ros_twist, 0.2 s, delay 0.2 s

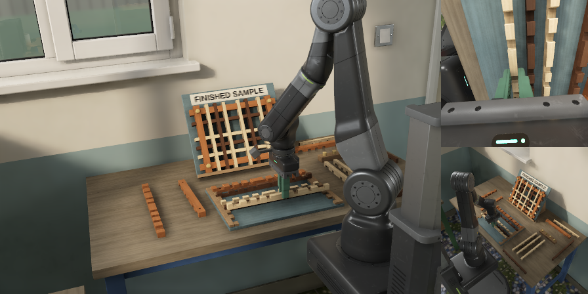R 323 123 849, 0 -1 -100, 100 0 0, 11. Base. Camera -788 621 1481, 90 -25 -36, -29 -95 -6

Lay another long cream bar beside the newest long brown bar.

twist: {linear: {x: 0.000, y: 0.002, z: -0.005}, angular: {x: 0.00, y: 0.00, z: 0.00}}
gripper: {position: 0.000}
cmd_vel: {linear: {x: 0.000, y: 0.000}, angular: {z: 0.00}}
